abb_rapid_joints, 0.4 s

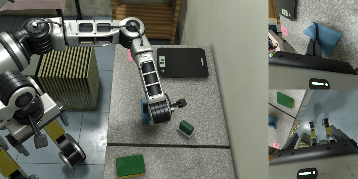R joints 110 5 -78 93 -69 102 -88, 338 51 1080, 0 0 -100, 0 -100 0, 110. L joints 80 59 -95 88 77 -113 77, 375 432 848, -46 41 -79, 58 -53 -62, 3. Torso joints 361. Camera 705 21 1707, -41 39 -82, 69 73 0
T_ROB_R: MoveAbsJ [110.5,5.1,-78.1,92.6,-68.6,101.9,-88.1], vmax, fine, tool0;
T_ROB_R: g_MoveTo 110.0;
T_ROB_L: MoveAbsJ [80.2,58.8,-95.4,87.6,77.2,-113.4,76.5], vmax, fine, tool0;
T_ROB_L: g_MoveTo 3.1;
Set_torso [360.7];

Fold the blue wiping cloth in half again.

T_ROB_L: MoveAbsJ [81.5,57.5,-97.3,86.5,78.4,-112.4,76.8], vmax, fine, tool0;
T_ROB_L: g_MoveTo 3.5;
